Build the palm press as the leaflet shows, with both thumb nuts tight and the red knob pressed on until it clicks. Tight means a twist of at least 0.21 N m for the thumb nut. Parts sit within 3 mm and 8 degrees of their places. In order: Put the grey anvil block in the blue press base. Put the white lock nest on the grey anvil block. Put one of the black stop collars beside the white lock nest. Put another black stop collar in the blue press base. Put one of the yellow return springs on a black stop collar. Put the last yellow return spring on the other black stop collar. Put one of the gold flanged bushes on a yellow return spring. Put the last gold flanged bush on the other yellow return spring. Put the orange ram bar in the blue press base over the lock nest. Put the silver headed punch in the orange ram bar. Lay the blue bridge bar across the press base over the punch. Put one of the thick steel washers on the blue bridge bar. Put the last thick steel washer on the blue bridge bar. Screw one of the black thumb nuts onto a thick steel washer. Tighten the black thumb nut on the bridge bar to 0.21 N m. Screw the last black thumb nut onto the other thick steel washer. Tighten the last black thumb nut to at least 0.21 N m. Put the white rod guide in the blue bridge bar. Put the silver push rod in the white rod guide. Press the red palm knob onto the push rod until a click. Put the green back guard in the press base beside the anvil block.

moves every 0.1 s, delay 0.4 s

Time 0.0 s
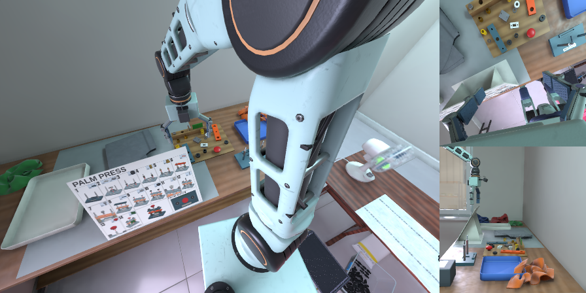C551 R476611348500600500597500523138e518502283

hold
B501500500
B503500500
B506500500
B509500500
B511500500
B513500500
B514500500
B514500500
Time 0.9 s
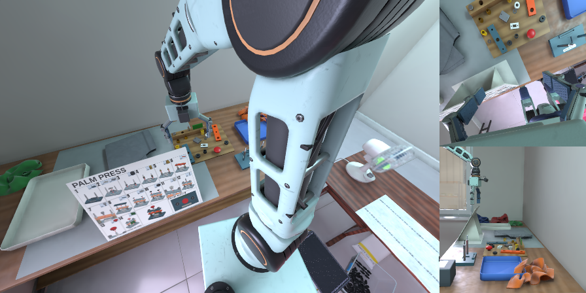C551 R476611348500600500597500523138e518502283

B514500500
B514500500
B513500500
B510500499
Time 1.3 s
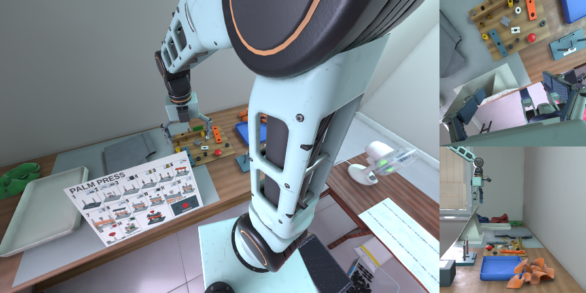C551 R476611348500600500597500523138e518502283

B508500499
B505500500
hold
hold
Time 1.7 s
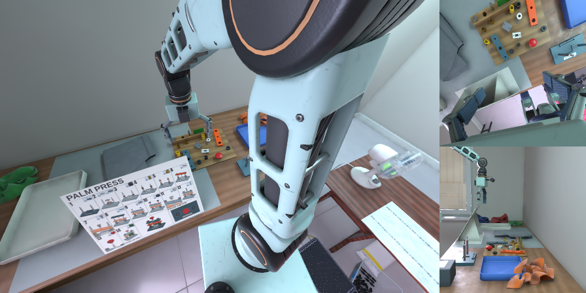C551 R476611348500600500597500523138e518502282

hold
hold
R499503507500497500491
R498507515500493500482
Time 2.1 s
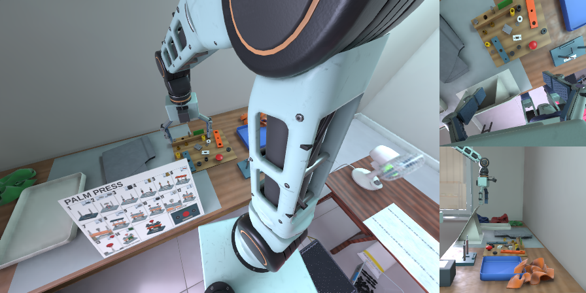C551 R476611348500600500597500523138e518502283

R497512523500491500500
R497515527500490500484
R497517531500489500500
R497518534501488500487
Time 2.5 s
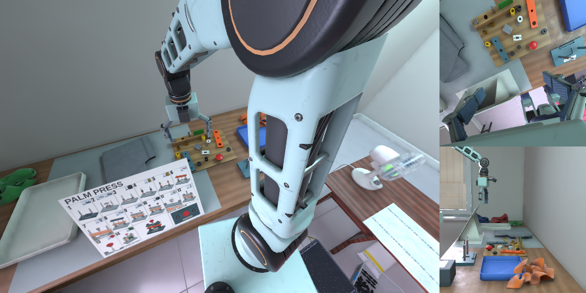C551 R475611350500600500597500524136e517502284

R496519536501487500500
R496521537501487500488
R496525536500487500500
R496530535500487501488
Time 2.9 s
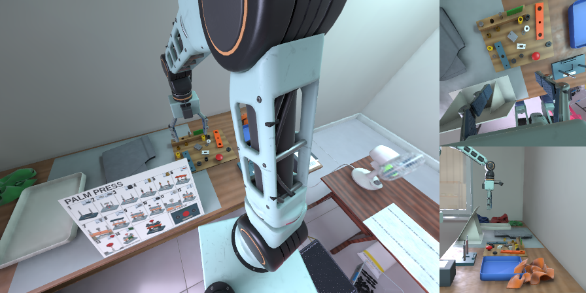C551 R474616359500600499593500537111e512506294

R497534531501487501500
R498535525502487501487
R498537518501488500500
R498537512501489500487
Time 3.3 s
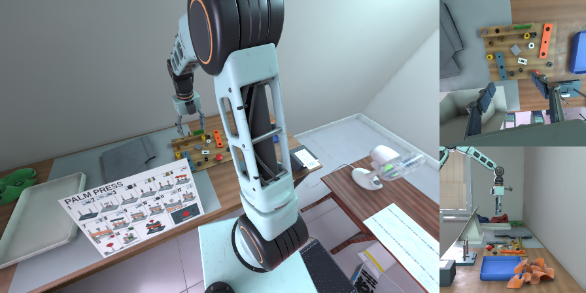C551 R472627378501600499583500556093e506515309

R499535508501489500500
R499531505501489501488
R499526503501490501500
R500520501501492500500
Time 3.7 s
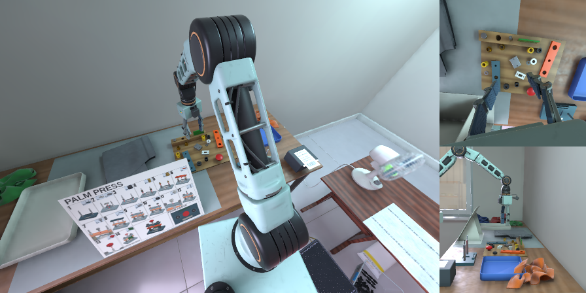C551 R470642389501600499570500571075e503525322

R500510500
hold
R500500500
R500500500
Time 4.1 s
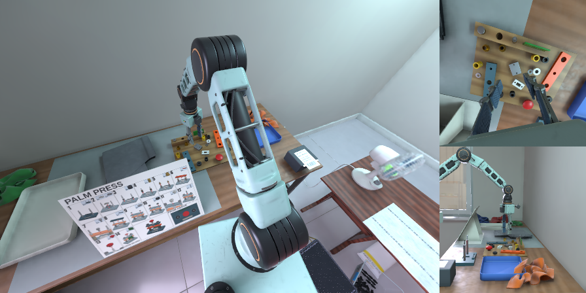C551 R470656392500600499558500582057e502533329

R500501500500500500497
R500506503
R500512506500499500497
R499519507
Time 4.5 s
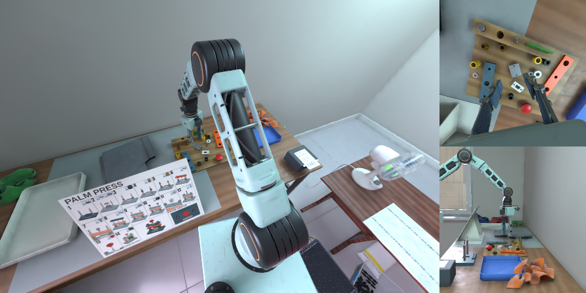C551 R470659392500600500555500584057e501534330

R499524507500500500497
R499526506
R500525504500500500497
R501521502
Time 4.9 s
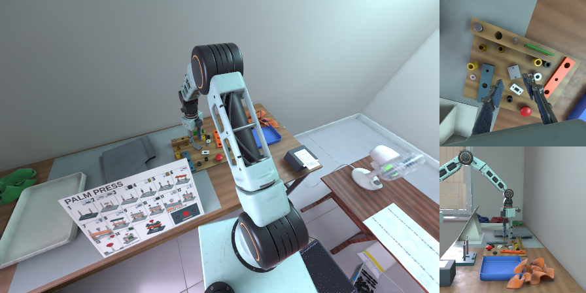C551 R470663394501600500554500584052e501536331

R501517500
R500509500
hold
hold
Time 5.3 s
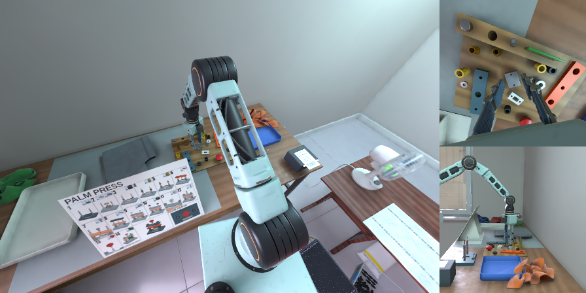C551 R469672396501600499554500584046e499544336

hold
hold
R500500500500499500460
R500500500500499500460
R500500500500500500460
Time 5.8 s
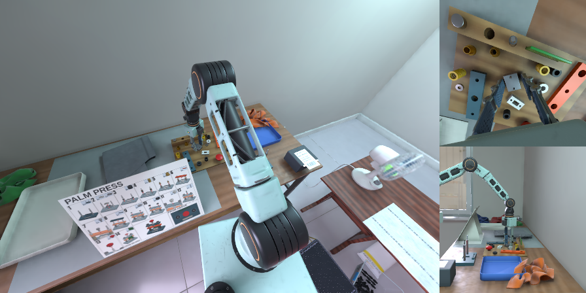C551 R469677396501600500554500584046e499547338

R500500500500500500465
hold
hold
hold
hold
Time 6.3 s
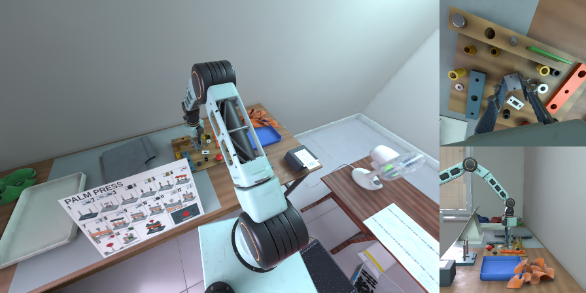C551 R469677396501600500553500585034e499547338

R500493500
R500486500
R499479500
R500476499
R500471500500497500500
R503469500500494500500
R506467499500492500500
